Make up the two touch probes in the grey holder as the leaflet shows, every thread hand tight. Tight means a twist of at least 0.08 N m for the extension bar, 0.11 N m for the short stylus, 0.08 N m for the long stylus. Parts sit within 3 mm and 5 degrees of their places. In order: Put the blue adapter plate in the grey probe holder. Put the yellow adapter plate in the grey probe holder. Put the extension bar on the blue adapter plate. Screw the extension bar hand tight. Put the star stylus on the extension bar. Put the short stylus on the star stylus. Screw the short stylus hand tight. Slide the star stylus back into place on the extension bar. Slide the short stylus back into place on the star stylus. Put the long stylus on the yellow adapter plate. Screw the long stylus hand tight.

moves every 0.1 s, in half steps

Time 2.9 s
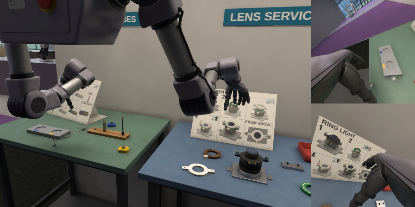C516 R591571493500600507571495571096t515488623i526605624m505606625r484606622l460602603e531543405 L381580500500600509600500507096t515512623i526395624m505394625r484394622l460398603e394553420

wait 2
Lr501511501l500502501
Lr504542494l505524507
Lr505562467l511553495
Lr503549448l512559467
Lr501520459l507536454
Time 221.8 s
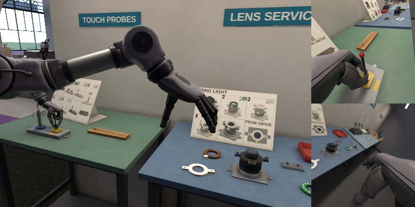C516 R520551375506600505599495490096t515488623i526605624m505606625r484606622l460602603e414522365 L360616529510591459412489454001t513465624i521442626m505456565r488459557l473462553e286511509

L504500500500542500500m500499498r500499499l500499498
L508500498500566500500
L510500498498584500500
L510500496498590500500r500499499l500499500
L510500494498594502500
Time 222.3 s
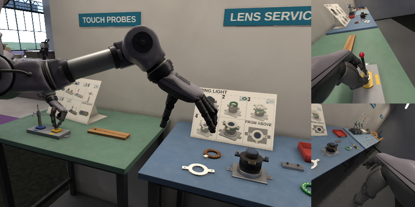C516 R520551375506600505599495490096t515488623i526605624m505606625r484606622l460602603e414522365 L361616529485591461401489512002t514465624i521441626m505455563r488458556l472460551e297514520

L508500492500596502500
L506502492500596502500
L504502492500596502500
L504500490498594502500
L502500490500592502500
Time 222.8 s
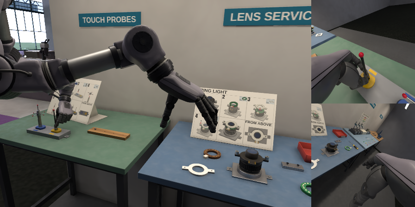C516 R520550375506600505599495490096t515488623i526605624m505606625r484606622l460602603e414522365 L362616528461591486445490583002t514465624i521441626m505455563r488457555l472460551e318524517

L500500492500580502500
L500500494500556504500
L498500498502524504500t502492498i499508497
L498502500502490502500t499500500i500501500
L496500504500454502500t500501500i500499500
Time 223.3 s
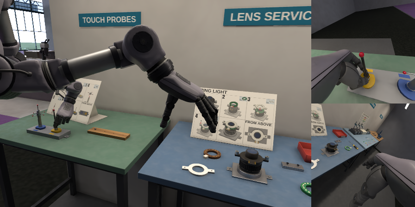C516 R520550375506600505599495490096t515488623i526605624m505606625r484606622l460602603e414522365 L362616527458591501479489597003t513466624i521441626m505455563r488457555l472460551e327528511

L496502508500420500500
L494502510500398500500t501500500i500499500
L492500512500386500500t501501500i500499500
L492500510500380500500t501504500i500495500m500500501r500500501
L490500508500378498500t501505500m500501505r500502505l500501504
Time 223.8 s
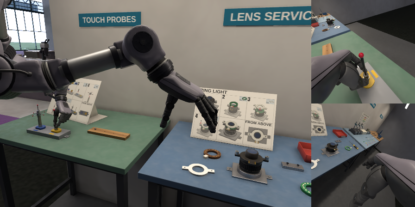C516 R520551375506600505599495490096t515488623i526605624m505606625r484606622l460602603e414522365 L361616529471590469412488547007t514469624i522438626m505455563r488457556l472460551e307519520

L488500504500380498500m500500506r500503506l501503505
L488500502502386498500t501501500m500500506r500502506l501502506
L490500500502404498500t501494500i500505500m500500507r500501506l500501505
L494498498500432496500i500506500
L498498500500458496500t500494500i499507500
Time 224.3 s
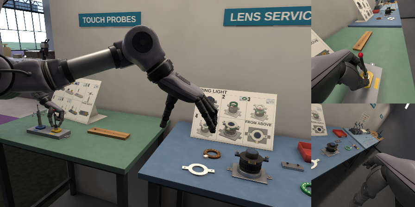C516 R520551375506600505599495490096t515488623i526605624m505606625r484606622l460602603e414522365 L360616529504591458407488465007t515469625i522437626m505456573r489460565l473462559e287511512

Lt500495500i499507500
Lt501497499i500505498
Lt501492497i499509496m500500498r500499498l500500499
Lt502486495i499514494m500500497r500500497l500500497
L502500500500506500500t502485495i499514494m500500497r500500497
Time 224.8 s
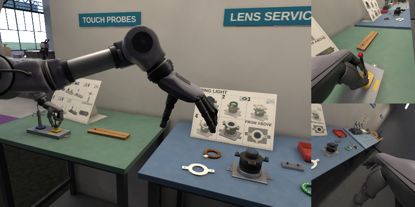C516 R520550375506600505599495490096t515488623i526605624m505606625r484606622l460602603e414522365 L360616529510590459412489454003t514467624i521441626m505456573r489460565l473462559e286511509

L504500502500518500500t503485495i499515494m500500497r500500497l500500498
L504500502500542502500m500500497r500500497l500500498
L506500500500566500500m500500497r500500497l500500498
L510498500500584500500m500500497r500499497l500500498
L510498498500592500500
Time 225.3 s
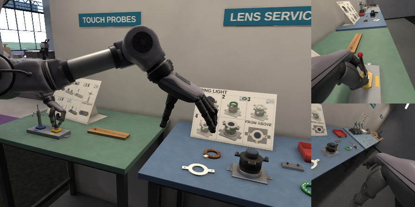C516 R520551375506600505599495490096t515488623i526605624m505606625r484606622l460602603e414522365 L361616529492591459401489495002t514466624i521442626m505456568r489460559l473462554e294513518

L510498496500596500500m500500497r500499498l500499498
L508500494498598500500
L508500494498596502500m500500497r500499498l500499498
L506498492500596502500
L504498490500594502500
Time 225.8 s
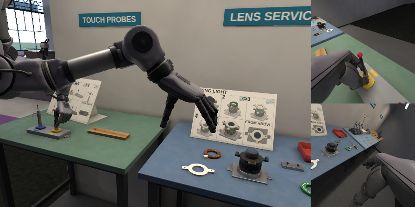C516 R520550375506600505599495490096t515488623i526605624m505606625r484606622l460602603e414522365 L362616528464591479431489572002t514466624i521442626m505456563r488458556l473461552e314522518

L504500490500594502500m500499499r500499499l500499499
L504500492500578502500
L502498494500556504500
Lt501493498i499507498
L500500500500492502500t499500500i500501500m500501500
